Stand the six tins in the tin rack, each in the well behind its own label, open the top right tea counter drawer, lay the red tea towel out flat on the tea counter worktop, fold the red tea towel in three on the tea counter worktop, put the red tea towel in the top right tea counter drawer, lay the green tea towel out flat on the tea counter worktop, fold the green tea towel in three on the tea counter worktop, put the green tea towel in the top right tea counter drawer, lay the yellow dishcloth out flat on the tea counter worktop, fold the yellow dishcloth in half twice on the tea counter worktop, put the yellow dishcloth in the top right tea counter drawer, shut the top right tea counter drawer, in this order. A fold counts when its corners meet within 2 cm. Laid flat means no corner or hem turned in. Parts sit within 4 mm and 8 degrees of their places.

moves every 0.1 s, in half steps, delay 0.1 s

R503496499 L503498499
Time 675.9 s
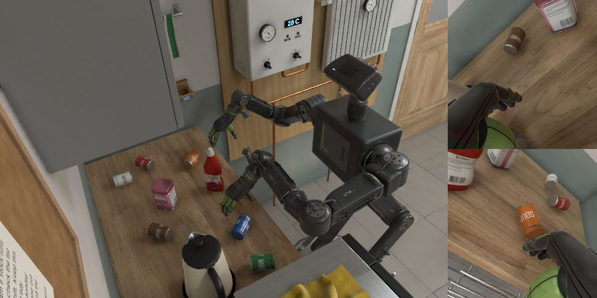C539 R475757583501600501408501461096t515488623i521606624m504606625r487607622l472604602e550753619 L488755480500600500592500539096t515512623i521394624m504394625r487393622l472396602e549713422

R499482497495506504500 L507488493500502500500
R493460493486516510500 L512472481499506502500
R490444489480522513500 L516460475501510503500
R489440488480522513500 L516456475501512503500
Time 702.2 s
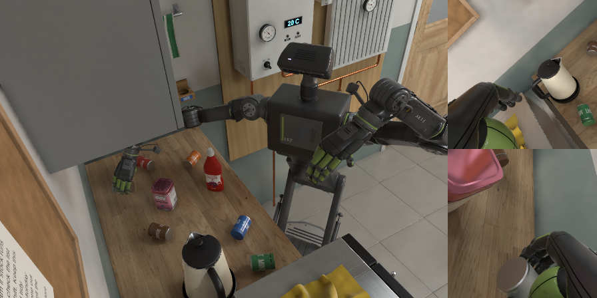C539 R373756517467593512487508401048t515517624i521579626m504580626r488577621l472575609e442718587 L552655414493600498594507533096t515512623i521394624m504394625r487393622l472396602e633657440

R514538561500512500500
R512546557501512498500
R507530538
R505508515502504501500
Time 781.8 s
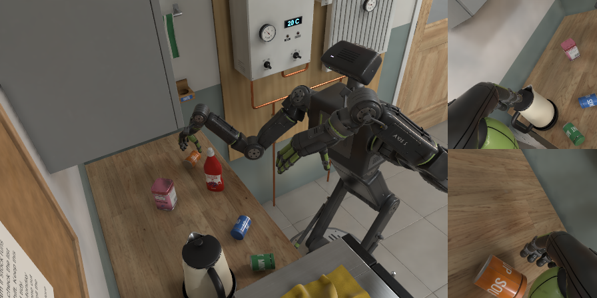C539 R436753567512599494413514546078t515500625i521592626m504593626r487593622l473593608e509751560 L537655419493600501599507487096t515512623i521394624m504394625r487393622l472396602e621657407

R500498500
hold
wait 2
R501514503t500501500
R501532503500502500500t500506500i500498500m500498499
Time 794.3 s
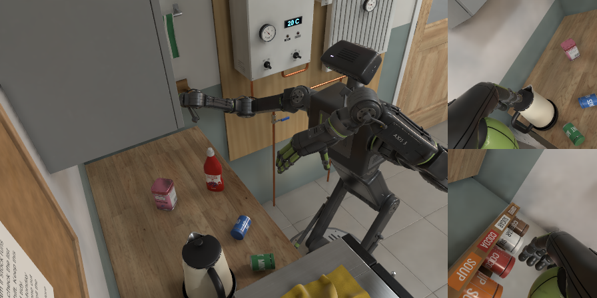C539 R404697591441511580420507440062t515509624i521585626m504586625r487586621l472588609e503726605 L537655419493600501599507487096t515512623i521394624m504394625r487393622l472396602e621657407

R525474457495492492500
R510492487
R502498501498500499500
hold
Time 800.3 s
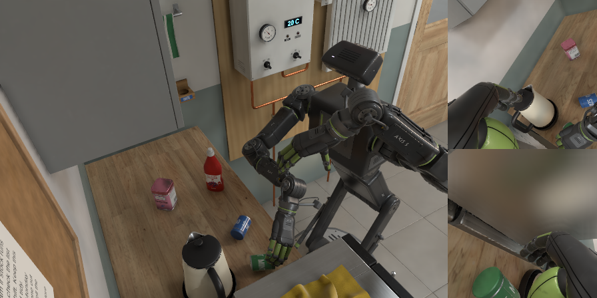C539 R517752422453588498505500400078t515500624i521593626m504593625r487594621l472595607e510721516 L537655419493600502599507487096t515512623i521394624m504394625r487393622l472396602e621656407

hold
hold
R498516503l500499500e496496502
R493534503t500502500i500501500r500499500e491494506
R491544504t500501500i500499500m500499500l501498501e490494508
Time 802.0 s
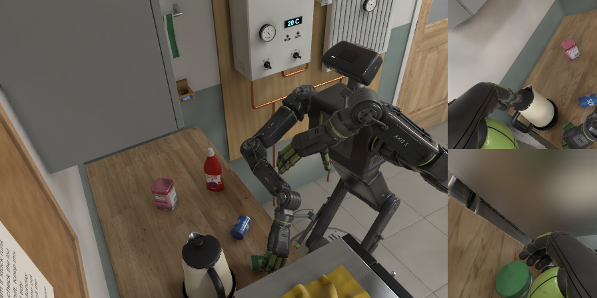C539 R514766422453588497505500400062t515508625i521586626m504584625r487584621l473582611e508722519 L537655419493600502599507487096t515512623i521394624m504394625r487393622l472396602e620657407

Rt500504500i500496500m500495500r500495500l499504498
R501498503t500504500i500496500m500495500r500495500l499504498
Rt500504500i500496500m500495500r500495500l499508498
Rt500504500i500496500m500495500r500495500
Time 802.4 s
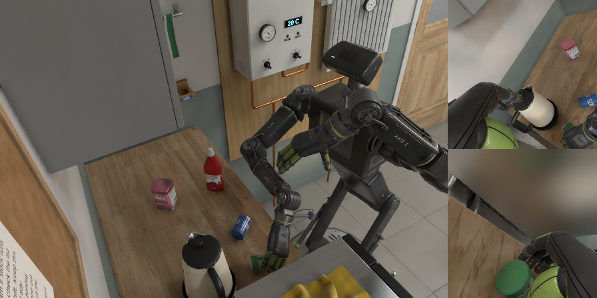C539 R514766422453588497505500400052t515512625i521581626m504578625r487578621l473584611e508722519 L537655419493600502599507487096t515512623i521394624m504394625r487393622l472396602e620657407

Rt500499500i500495500m501500500r500495500
Rt500499500i500495500m500501500r500495500
Rt500501500i500499500m500499500r500497500
Rt501515498i500495499m500496499
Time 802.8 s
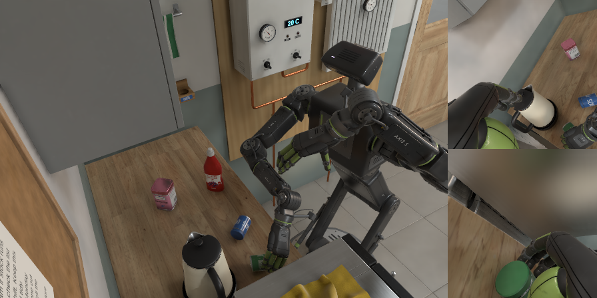C539 R514766422453588497505500400052t515511625i521578626m504578626r487572621l472590609e508722519 L537655419493600502599507487096t515512623i521394624m504394625r487393622l472396602e620657407

Rt502527495i500489498m500492498l500499500
R501492506t503533493i500484497m500491498
R501462510m500490498r500495499l500499500
R499428516t502532492i499481496m500488497l500498501
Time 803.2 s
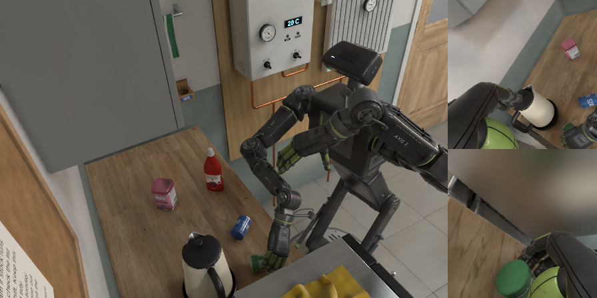C539 R514764423453588497505500400047t516516624i521578626m504577626r487572621l472589609e507721519 L537655419493600502599507487096t515512623i521394624m504394625r487393622l472396602e620657407

R499410521
R501414522
R500444514l500501500
R500478507
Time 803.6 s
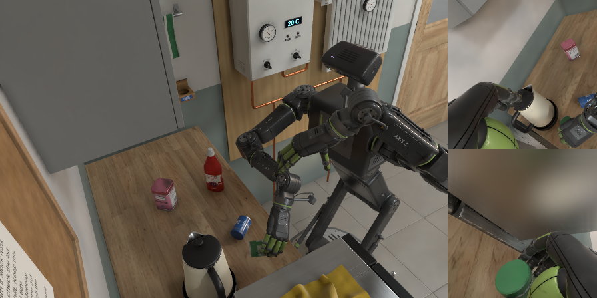C539 R514748426453588497505499400047t516516624i521578625m503577626r487570621l472587610e503714520 L537655419493600501599507487096t515512623i521394624m504394625r487393622l472396602e620657407

hold
hold
hold
Re511524497
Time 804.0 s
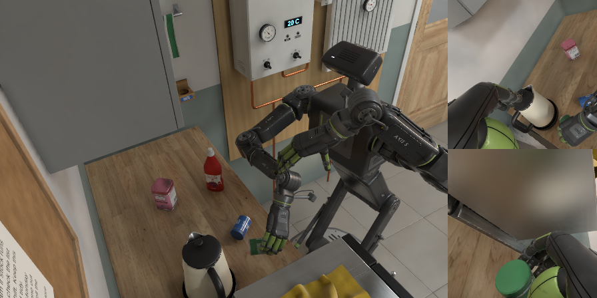C539 R514748426453588497505500400047t516516625i521578625m503577626r487570621l472588610e503714520 L537655419493600502599507487096t515512623i521394624m504394625r487393622l472396602e620657407

Re525554494
Rt500531492m501488497e534566491
Re541568490
Re547564489
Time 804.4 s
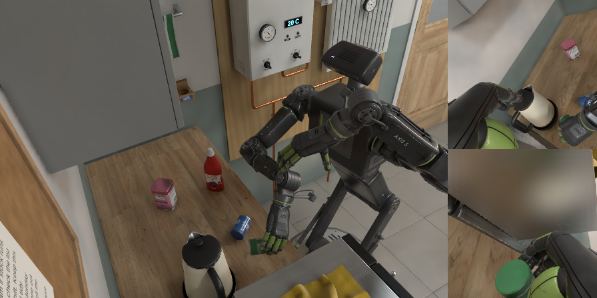C539 R514748426453588497505500400047t516516625i521578625m504577626r487570621l472588610e510727519 L537655419493600502599507487096t515512623i521394624m504394625r487393622l472396602e621657407

Re551558487
R501498503e556552486
R500498504e549540486
Re526520493
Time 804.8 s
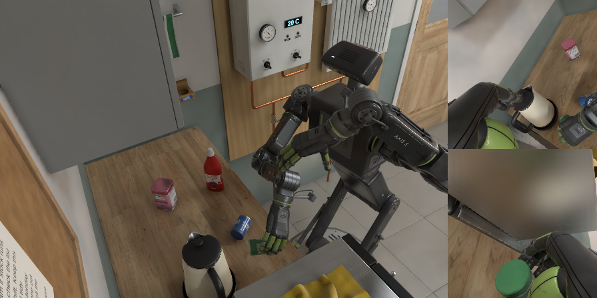C539 R514748426454588497505500400047t516516625i521578625m504577626r487570621l472588610e521738516 L537655419493600501599507487096t515512623i521394624m504394625r487393622l472396602e621656407

hold
hold
hold
R501494503498502499500t499531492
R497482508491510492500e490496505
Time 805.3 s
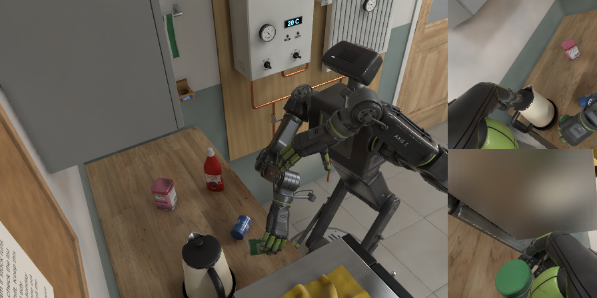C539 R514748426453588497505500400047t515516625i521578625m504577626r487570621l472588610e522739516 L537655419493600501599507487096t515512623i521394624m504394625r487393622l472396602e620657407

R493470515482516484500e479494515
R489466521478520479500e472494522
R488466523479520477500e472496525
R487466525479520477500e472496525
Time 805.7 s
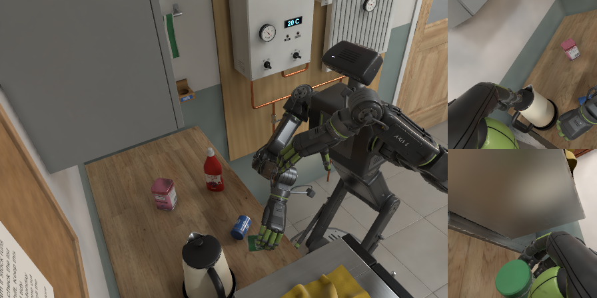C539 R513742428464593491492487401047t514516624i521578625m504577626r487570621l472588610e516738521 L537655419493600502599507487096t515512623i521394624m504394625r487393622l472396602e620656407

R487464525478520479500e473496528
R485464528478522479500e472496530
R485466531478522479500e473496532
R484468533478520479500e473496535
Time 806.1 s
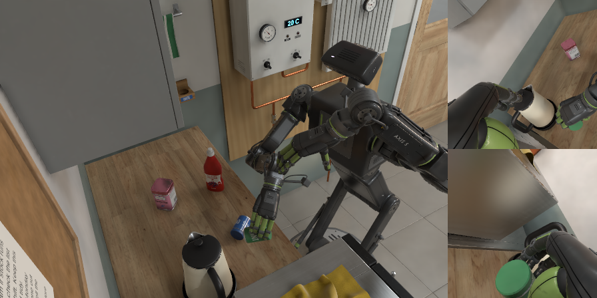C539 R510736433477595480474474407047t514516624i521578625m504577626r487570621l472588610e510738528 L537655419493600502599507487096t515512623i521394624m504394625r487393622l472396602e621657407

R482466533478520479500e475496536
R479468537479520477500e475496536
R479468537479520477500e476496539
R478468538478520479500e477496540
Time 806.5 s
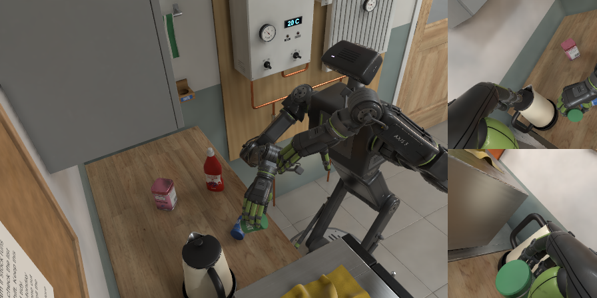C539 R506729440488594467455465418047t514516624i521578625m504577626r487570621l472588610e505737536 L537655419493600502599507487096t515512623i521394624m504394625r487393622l472396602e621657407

R479468541478520479500e487506536
R478470543479520477500
R476468542480520478500
R475470543479522480500
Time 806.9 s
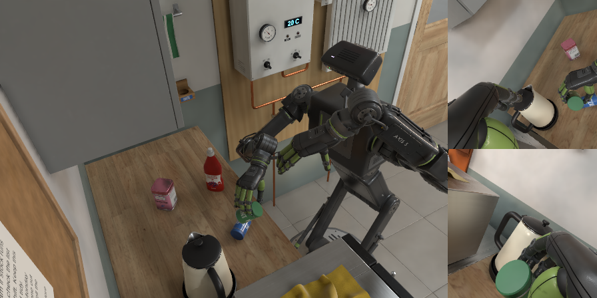C539 R502722447497588453437461432047t514516624i521577625m504577626r487570621l472588610e503740543 L537655419493600502599507487096t515512623i521394624m504394625r487393622l472396602e621657407

R474470545478522479500
R475470548478520479500
R474470550478520479500t502532492r501497500
R474470550478520479500
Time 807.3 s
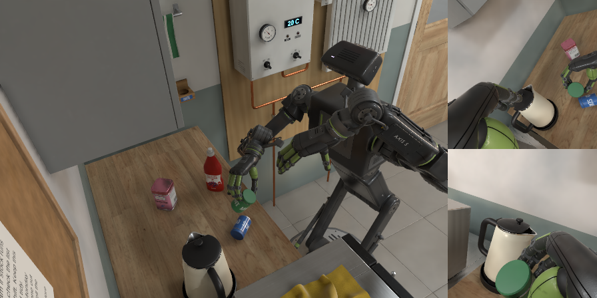C539 R496716456502579439422463450047t514516624i521577625m504577626r487570621l472588610e505745549 L537655419493600502599507487096t515512623i521394624m504394625r487393622l472396602e621657407

R472470549479520477500
R471472550479520477500
R473472551479522480500e502508523
R473472551479522480500e496502528
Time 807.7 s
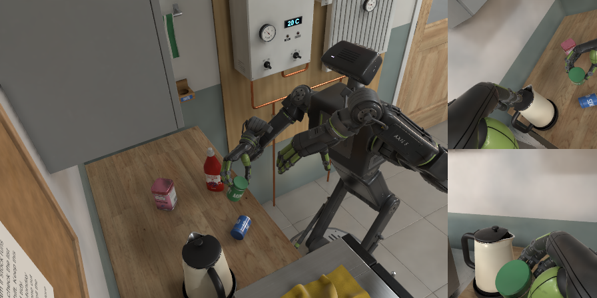C539 R490710466504568426410470468047t514516624i521577625m504577626r488570622l472588610e507748554 L537655419493600502599507487096t515512623i521394624m504394625r487393622l472396602e621657407

R473470551478520479500e500504523
R472472553478520479500e505508515
R472472553478520479500e506508509
R470472552479520477500e504506505
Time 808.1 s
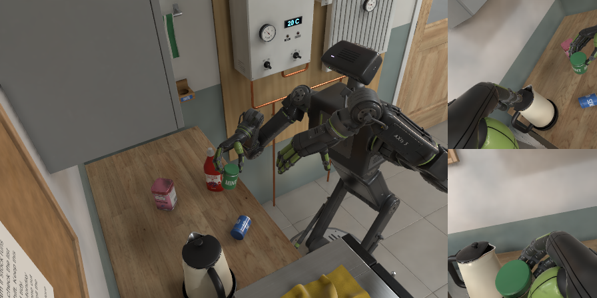C539 R484703476500554416403481487047t514516624i521577625m504577626r488570622l472588610e507749558 L537655419493600501599507487096t515512623i521394624m504394625r487393622l472396602e621657407

R470470552479520477500
R472470553478522479500
R472472553480522483500
R471470555487528490500
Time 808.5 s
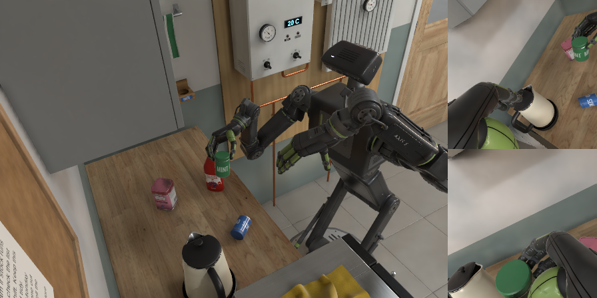C539 R477697487494540409400496505047t514516624i521577625m504577626r488570622l472588610e508750558 L537655419493600501599507487096t515512623i521394624m504394625r487393622l472396602e621657407

R470468552492532497500
R482478533497522501500
R494492513
R501496503
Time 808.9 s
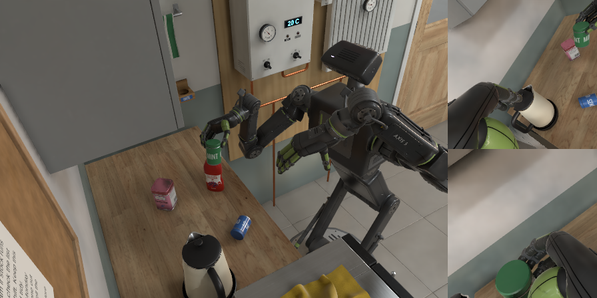C539 R471692495479536409402500522047t514516624i521577625m504577626r488570622l472588610e506747558 L537655419493600501599507487096t515512623i521394624m504394625r487393622l472396602e621657407

hold
R499494506500502500500
R483482527499516502500
R463468552496530502500
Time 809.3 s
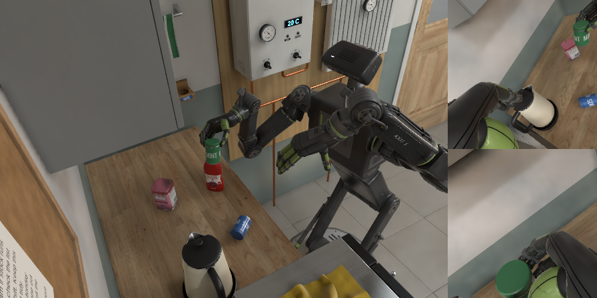C539 R469691497475536410404499527047t514516624i521577625m504577626r488570622l472588610e505746558 L537655419493600501599507487096t515512623i521394624m504394625r487393622l472396602e621657407

R451462566496536502500
R447462570496536502500t503532492m500487496r500496499e476470520
R447462570497536501500e474468524
R446464575497538501500e477468521
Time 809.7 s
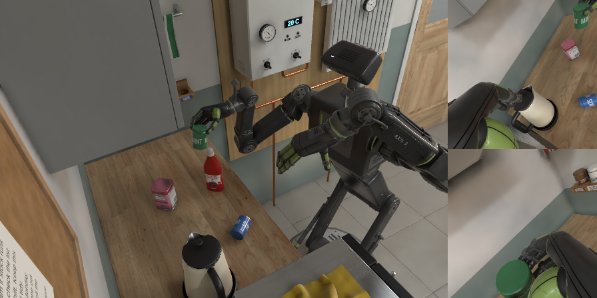C539 R457683512451533419414499551047t515516625i521577625m504576626r487570621l472588610e499739562 L537655419493600501599507487096t515512623i521394624m504394625r487393622l472396602e621657407

R448466576496538502500e482472522
R449470574496538502500e485476524
R453476575496538502500e488480523
R459480573496536502500e491484522
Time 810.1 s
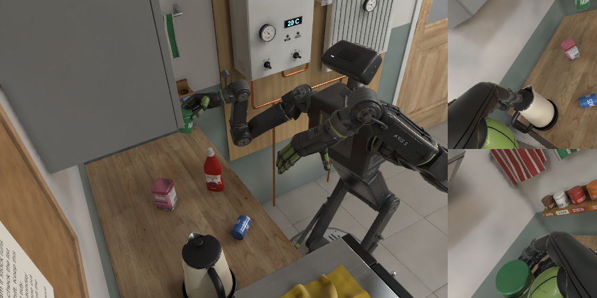C539 R445677529430531435432499573047t515515625i521577625m504576626r487570621l472588610e496734567 L537655419493600501599507487096t515512623i521394624m504394625r487393622l472396602e621657407

R464486572497536501500e492486521
R469492573498538499500e493488522
R473498570499538497500
R474498568500538496500
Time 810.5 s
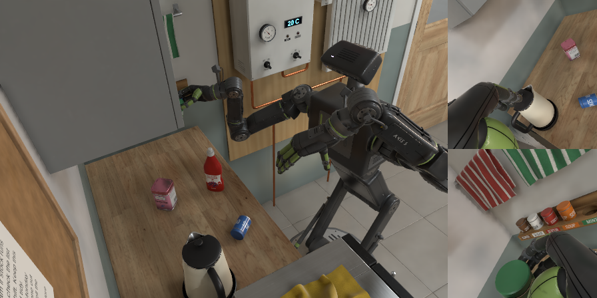C539 R436675545415531456454501589047t515516625i521577625m504576626r487569621l472588610e494731571 L537655419493600501599507487096t515512623i521394624m504394625r487393622l472396602e621657407

R475500567499536494500
R475500567499536494500
R475502567499538494500
R477504568499538494500e495492492
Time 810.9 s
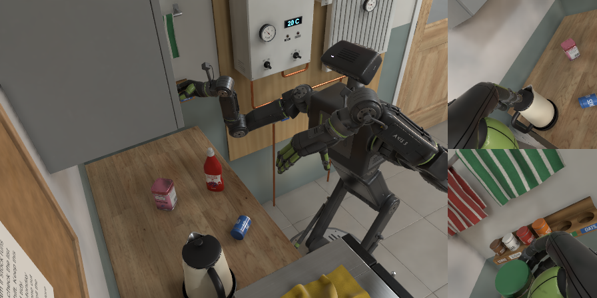C539 R430676561408534481481503598047t515516625i521577625m504576625r487569621l472588610e493728574 L537655419493600501599507487096t515512623i521394624m504394625r487393622l472396602e621657407

R477506568499536494500e499500476
R476510565499536494500e501504465
R479512564501538494500t501532491r501498500e500502462
R479514564501538494500e499500464
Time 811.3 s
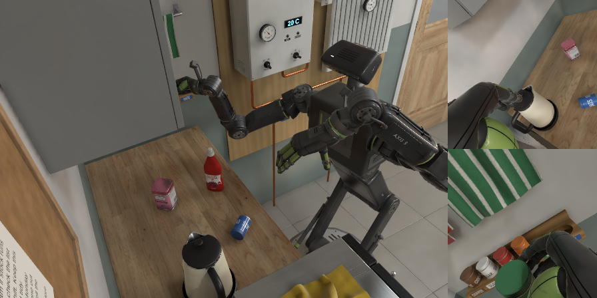C539 R424679576408538506508503600047t515516625i521577625m504576625r487569621l472588610e493728568 L537655419493600501599507487096t515512623i521394624m504394625r487393622l472396602e621657407

R480516566499536494500e499496464
R482518567499536494500e498492466
R482522567499536494500e497490475
R483524565500538496500
